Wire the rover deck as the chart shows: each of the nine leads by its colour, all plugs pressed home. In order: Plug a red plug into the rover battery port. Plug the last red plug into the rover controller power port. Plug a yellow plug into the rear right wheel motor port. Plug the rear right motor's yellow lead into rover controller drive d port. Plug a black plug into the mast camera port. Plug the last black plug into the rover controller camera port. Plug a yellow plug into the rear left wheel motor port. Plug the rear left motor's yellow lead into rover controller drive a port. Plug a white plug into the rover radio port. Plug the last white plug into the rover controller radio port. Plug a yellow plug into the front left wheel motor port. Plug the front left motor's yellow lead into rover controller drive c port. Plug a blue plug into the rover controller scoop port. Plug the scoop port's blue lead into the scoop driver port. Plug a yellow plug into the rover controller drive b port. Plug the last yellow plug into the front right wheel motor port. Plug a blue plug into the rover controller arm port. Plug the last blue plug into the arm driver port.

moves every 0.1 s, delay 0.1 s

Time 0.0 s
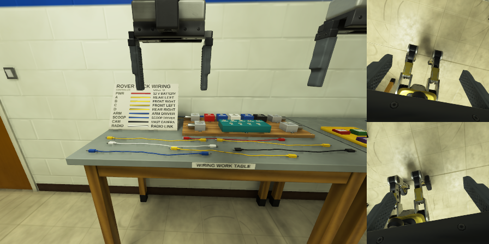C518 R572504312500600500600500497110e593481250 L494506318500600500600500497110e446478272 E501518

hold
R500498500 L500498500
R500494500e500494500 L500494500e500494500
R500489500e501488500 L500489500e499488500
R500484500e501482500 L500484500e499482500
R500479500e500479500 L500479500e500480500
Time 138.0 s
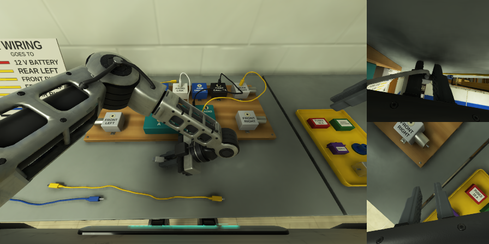C553 R598565313475595517555500584021e629527235 L481610292418557499501500400016e466541305 E500553

hold
hold
L500506500500500498510
hold
hold
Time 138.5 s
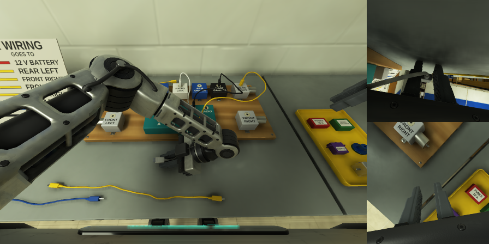C553 R597565313475595517555500584021e629527235 L481611292417555499501501400025e467542304 E500553

hold
L500505498
L504496498
L509485499e503489501
L517479500e509485499
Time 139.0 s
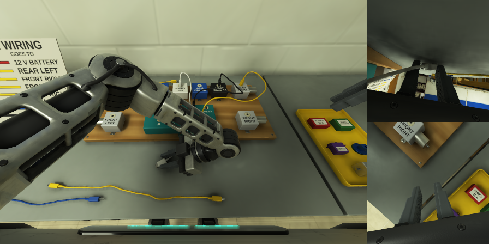C553 R598565313475595517555500584021e629527235 L482609292417556499501500400026e467542304 E500553

L522481500e515488496
L522486500e518491494
L518491501e516492494
L510495500
hold
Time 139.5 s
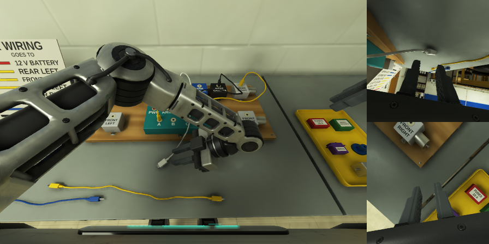C553 R597566313475595517555500584021e629527235 L492602292418557499501500400026e474536302 E500553

L500500500
hold
L500500500500499500517
L500499501500493500500
L500498503500487500500
L499500505500485500500e493501503
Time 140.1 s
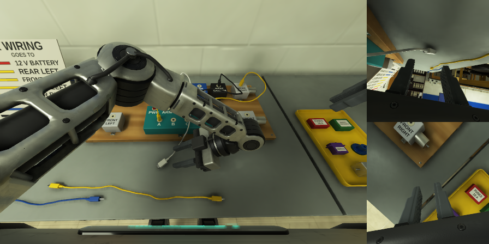C553 R597566313475595517555500584021e629527235 L493601292418557496505500400043e474536302 E500553

L499502505500486500500e496499502
L500502503500491500500e497501501
hold
hold
hold
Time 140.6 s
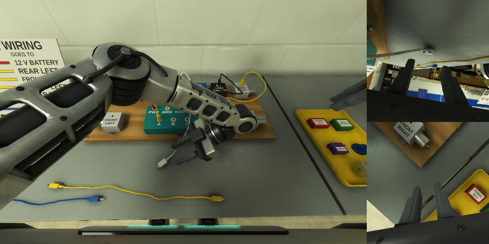C553 R598565313475595517555500584021e629527235 L492601294420557480524500403043e472536303 E500553

L487506497500501500500
L475512494500502500500
L474515493500502500500
L480515495
L487513497
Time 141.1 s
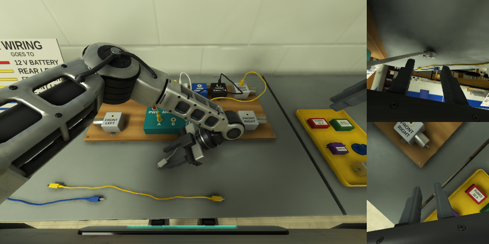C553 R598565313475595517555500584021e629527235 L485605292420557482522500402043e467538305 E500553

L493510498
L497506499
L499502500
hold
L500500500500500499460
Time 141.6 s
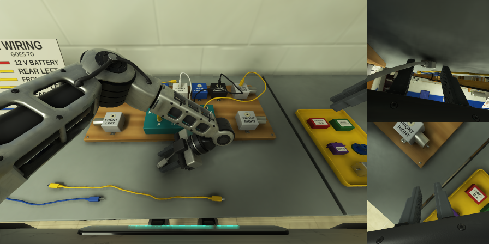C553 R598565313475595517555500584021e629527235 L481610291420557482522500402043e464540306 E500553

L500500500500501500460
L500500500500500500460
L500500500500500500492
L500501500500500500492
L500505500500500500492
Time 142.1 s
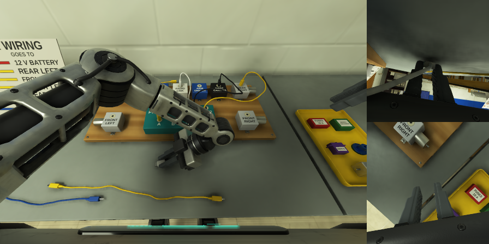C553 R597565313475595517555500584021e629527235 L481610291420557482522500402016e464540306 E500553

L500508500
L500509500
hold
hold
L503491501501500494500
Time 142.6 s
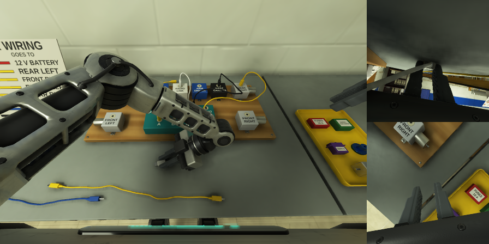C553 R597565313475595517555500584021e629527235 L481611291419556482522500402016e465541305 E500553

L506475503502501490500e489471507
L507460507503502487500e486451508
L507455508503502485500e482445504
L506454509503502483500e477443500
L506454509503502483500e471450497
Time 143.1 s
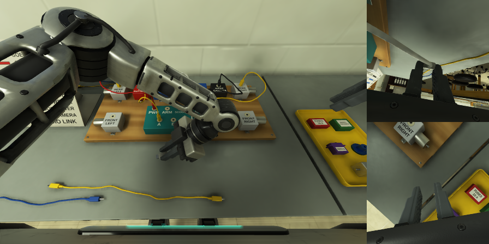C553 R598565313475595517555500584021e629527235 L484596293431571487519500402016e458523308 E500553

L506453509503502482500e467460495
L507454509503502482500e465469493
L508453510503502482500e466473491
L509454512502503483500e469478490
L514458518502503483500
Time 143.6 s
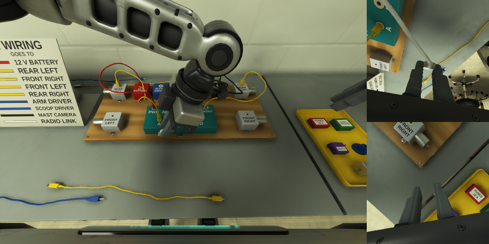C553 R598565313475595517555500584021e629527235 L487571298458591494515500401016e441502305 E500553

L519464526502502482500
L524476535502502482500
L528488541503502482500
L531496543503502482500
L531501544502503482500
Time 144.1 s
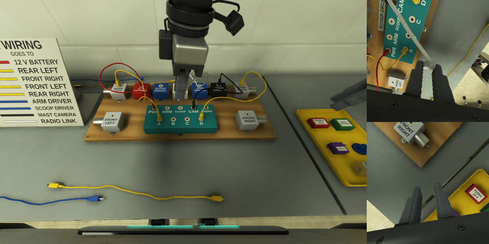C553 R598565313475595517555500584021e629527235 L499554314490600499510500401016e433500303 E500553

L531507543502503482500
L530514540502502482500
L526525534502502481500
L522535527502502481500
L516543518502502481500
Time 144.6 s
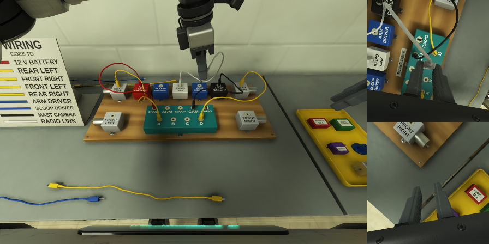C553 R597565313475595517555500584021e629527235 L514559335524597501505499400016e435512307 E500553

L512547509501503482500e483541501
L509546504501503483500e481540497
L507543502501502485500e486538496
L504536501500501491500e492529496
L501526500
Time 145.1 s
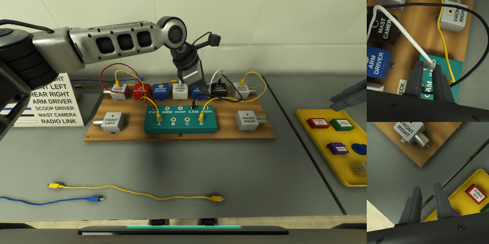C553 R598565313475595517555500584021e629527235 L521582341553585501501500400016e427534307 E500553

L500514499
hold
L500501500
hold
hold
L499505499
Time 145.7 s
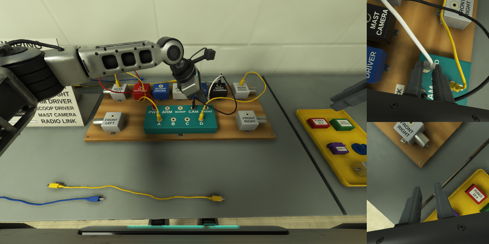C553 R598565313475595517555500584021e629527235 L521590341555583501501500400016e427538307 E500553

L499509499
L499508499
hold
hold
hold
